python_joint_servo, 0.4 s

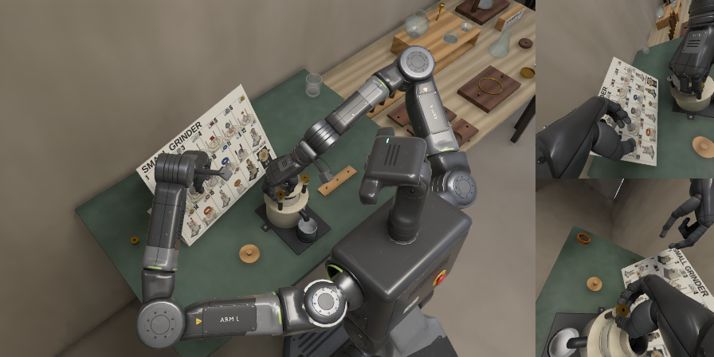R joints 123 27 -103 122 -91 46 -143, 362 48 988, 0 0 -100, 44 90 0, 15, tips 15 31 124, 24 61 125, 6 63 125, -10 43 56, -22 42 51. L joints 109 60 -73 104 103 -79 3, 469 223 1092, 0 0 -100, -70 71 0, 26, tips 16 -27 124, 24 -67 126, 6 -68 125, -10 -40 66, -22 -39 60. Torso joints 229. Base. Camera -160 529 2078, 44 -37 -82, -65 -76 -1
right.servo_j([2.150, 0.463, -1.789, 2.121, -1.581, 0.800, -2.494])
right.gripper.move(0.015)
right.move_thumb(0.015, 0.031, 0.124)
right.move_index(0.024, 0.061, 0.125)
right.move_middle(0.006, 0.063, 0.125)
right.move_ring(-0.010, 0.043, 0.056)
right.move_little(-0.022, 0.042, 0.051)
left.servo_j([1.904, 1.047, -1.269, 1.823, 1.794, -1.376, 0.056])
left.gripper.move(0.026)
left.move_thumb(0.016, -0.027, 0.124)
left.move_index(0.024, -0.067, 0.126)
left.move_middle(0.006, -0.068, 0.125)
left.move_ring(-0.010, -0.040, 0.066)
left.move_little(-0.022, -0.039, 0.060)
torso.move(0.229)
base.move(0.000, 0.000, 0.000)

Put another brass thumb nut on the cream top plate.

right.servo_j([2.145, 0.464, -1.794, 2.126, -1.594, 0.796, -2.486])
right.gripper.move(0.001)
right.move_thumb(0.018, 0.047, 0.120)
right.move_index(0.022, 0.051, 0.121)
right.move_middle(0.006, 0.056, 0.122)
right.move_little(-0.021, 0.041, 0.051)
left.move_thumb(0.015, -0.026, 0.124)
left.move_ring(-0.010, -0.041, 0.065)
left.move_little(-0.021, -0.039, 0.060)
